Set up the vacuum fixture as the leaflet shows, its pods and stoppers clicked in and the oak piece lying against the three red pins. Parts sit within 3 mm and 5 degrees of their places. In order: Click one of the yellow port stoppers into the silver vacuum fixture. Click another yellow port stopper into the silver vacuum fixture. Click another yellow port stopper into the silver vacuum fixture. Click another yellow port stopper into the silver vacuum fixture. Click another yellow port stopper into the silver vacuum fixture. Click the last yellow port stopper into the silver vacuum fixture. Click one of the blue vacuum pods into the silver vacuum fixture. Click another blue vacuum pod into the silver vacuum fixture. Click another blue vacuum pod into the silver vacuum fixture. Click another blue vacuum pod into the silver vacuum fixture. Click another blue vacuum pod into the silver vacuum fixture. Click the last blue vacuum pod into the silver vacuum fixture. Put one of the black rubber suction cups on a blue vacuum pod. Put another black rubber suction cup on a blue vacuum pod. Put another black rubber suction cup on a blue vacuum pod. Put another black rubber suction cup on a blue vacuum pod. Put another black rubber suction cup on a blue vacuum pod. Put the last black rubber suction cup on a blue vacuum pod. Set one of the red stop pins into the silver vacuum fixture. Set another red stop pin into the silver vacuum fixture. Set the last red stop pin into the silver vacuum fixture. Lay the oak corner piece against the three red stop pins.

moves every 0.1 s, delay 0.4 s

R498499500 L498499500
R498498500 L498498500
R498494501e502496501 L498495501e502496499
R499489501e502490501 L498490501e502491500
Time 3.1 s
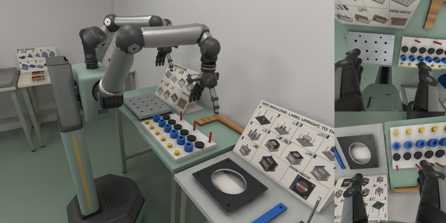C526 R541586457500600500450500587126t500425645i523574647m500574647r477574647e467518444 L497575574500600500550500413126t500576645i523426647m500426647r477426647e417514584

R499484501e502485501 L498485501e502486500
R498480500e502482501 L498481500e502483499
R498476500e502479502 L498476500e502480496
R498472500e502477505 L498472500e501479493
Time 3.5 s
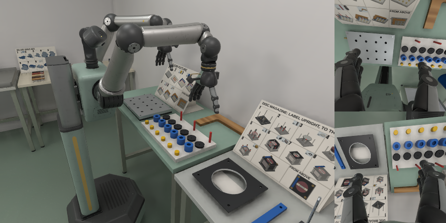C526 R541586457500600500450500587126t500425645i523574647m500574647r477574647e467518444 L497574574500600500550500413126t500576645i523426647m500426647r477426647e417513584

R498474500e502478504 L498475500e501480495
R498477501e502479502 L498478501e502480498
R499479501e502480501 L499479501e503480500
R499477501e502479502 L499478501e502480498
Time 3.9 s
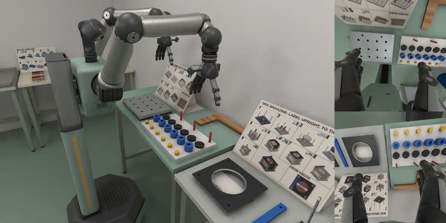C526 R541576457500600500450500587126t500425645i523574647m500574647r477574647e467509444 L497564574500600500550500413126t500576645i523426647m500426647r477426647e417505583

R498478500e502480501 L498479500e502480499
R498479500e502480501 L497479500e502481499
R498479500e502480500 L498479500e503481500
R498478501e502480501 L498478501e502480499
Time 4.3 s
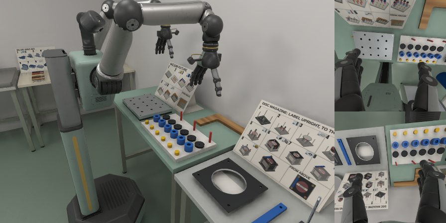C526 R541566457500600500450500587126t500425645i523574647m500574647r477574647e467500445 L497554574500600500550500413126t500576645i523426647m500426647r477426647e417496582

R498477501e502479502 L498478501e502480498
R498479501e502480501 L498479501e502481499
R498479500e502480501 L498479500e503481499
R499478500e502480501 L498479500e502481499
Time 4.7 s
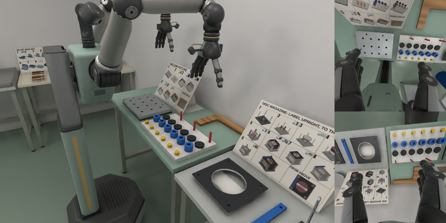C526 R541557457500600500450500587126t500425645i523574647m500574647r477574647e467491445 L497545574500600500550500413126t500576645i523426647m500426647r477426647e417486582

R499477500e503480501 L498478500e502480498
R498479501e503480500 L498479501e502480499
R498478501e502479501 L498479501e502480499
R498478501e502479501 L498479501e503480499
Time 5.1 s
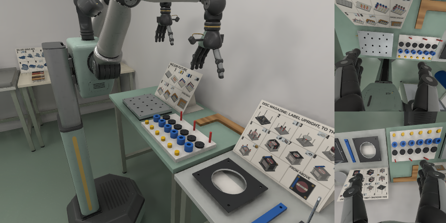C526 R541547457500600500450500587126t500425645i523574647m500574647r477574647e467481445 L497536574500600500550500413126t500576645i523426647m500426647r477426647e417477582

R498477501e502479501 L498478500e503480499
R498477500e502479502 L498477500e502480498
R498478500e502480501 L498478500e502480498
R498481500e502481499 L498482500e503481502
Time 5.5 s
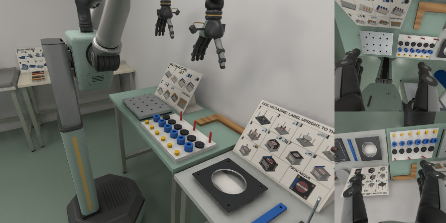C526 R541538457500600500450500587126t500425645i523574647m500574647r477574647e467472445 L497526574500600500550500413126t500576645i523426647m500426647r477426647e417468583

R498486501e503484496 L498487501e504483505
R498491501e503490498 L498491501e503489503
R498495501 Le502497499
hold
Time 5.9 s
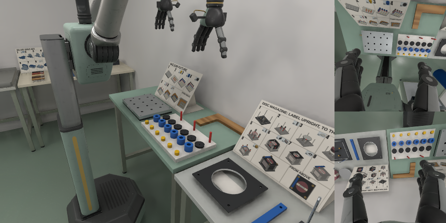C526 R541529457500600500450500587126t500425645i523574647m500574647r477574647e467463445 L498517574500600500550500413126t500576645i523426647m500426647r477426647e417458582

R498498500
hold
hold
hold
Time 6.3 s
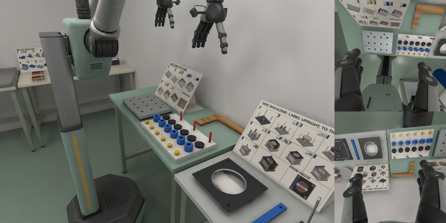C526 R541526457500600500450500587126t500425645i523574647m500574647r477574647e467458443 L497514574500600500550500413126t500576645i523426647m500426647r477426647e417453584

B499496500
B498490500
B497483500
B496476500
B495469500
L499499497 B493463500
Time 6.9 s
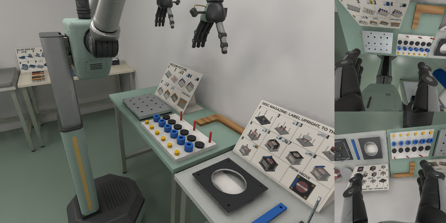C526 R541526457500600500450500587126t500425645i523574647m500574647r477574647e467458443 L498514574500600500550500413126t500576645i523426647m500426647r477426647e417453584

B492458500
B492453500
B491449500
B490446500
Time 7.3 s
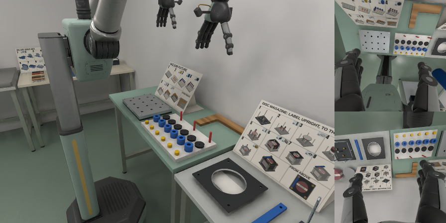C526 R544526450500600500450500587126t500425645i523574647m500574647r477574647e471458434 L500514567500600500550500413126t500576645i523426647m500426647r477426647e421453574

B490443500
B490440500
B490441500
B489440500
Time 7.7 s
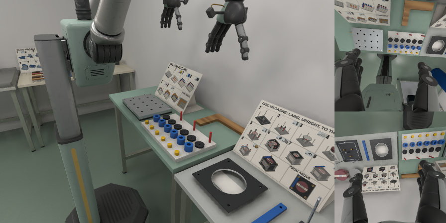C526 R552526428500600500450500587126t500425645i523574647m500574647r477574647e477458414 L508514545500600500550500413126t500576645i523426647m500426647r477426647e428453555

B489441500
B490443500
B491446500
B491449500
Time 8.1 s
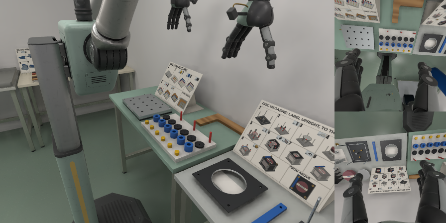C526 R561526404500600500450500587126t500425645i523574647m500574647r477574647e486458390 L517514520500600500550500413126t500576645i523426647m500426647r477426647e437453531

B492455500
B493459500
B494464500
B494470500
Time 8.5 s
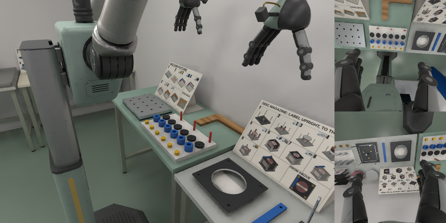C526 R569526380500600500450500587126t500425645i523574647m500574647r477574647e495458366 L525514497500600500550500413126t500576645i523426647m500426647r477426647e445453507

B495477500
B497483500
B499491500
hold
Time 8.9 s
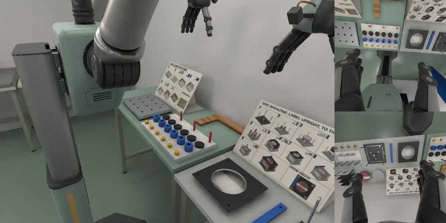C526 R576526362500600500450500587126t500425645i523574647m500574647r477574647e501458349 L532514479500600500550500413126t500576645i523426647m500426647r477426647e451453490

hold
hold
hold
hold
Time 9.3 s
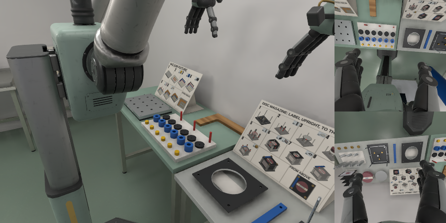C526 R578526354500600500450500587126t500425645i523574647m500574647r477574647e504458342 L534514471500600500550500413126t500576645i523426647m500426647r477426647e454453482

hold
hold
hold
hold
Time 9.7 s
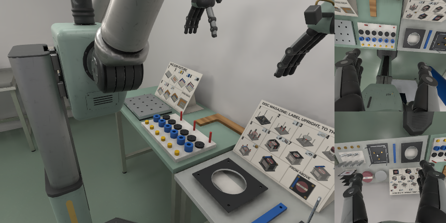C526 R578526356500600500450500587126t500425645i523574647m500574647r477574647e504458342 L534514473500600500550500413126t500576645i523426647m500426647r477426647e454453482

hold
Li500499500r500499500
Li500493497r500493497
Li500486493r500486493
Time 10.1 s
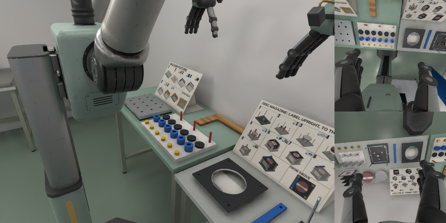C526 R578526355500600500450500587126t500425645i523574647m500574647r477574647e504458342 L535514472500600500550500413126t500576645i523426647m500426647r477426647e454453482

Li500482490r500482490
Li500480487r500480487
Li500485489r500485489
Li500490492r500490492
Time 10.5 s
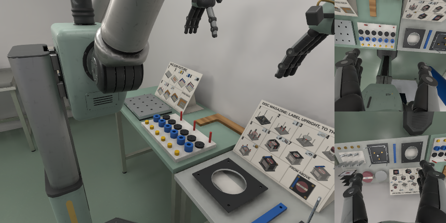C526 R578526355500600500450500587126t500425645i523574647m500574647r477574647e504458342 L534514472500600500550500413126t500576645i523424646m500426647r477424646e454453482

hold
hold
L495505502t500497500m500503500
L491512506t500494500m500506500
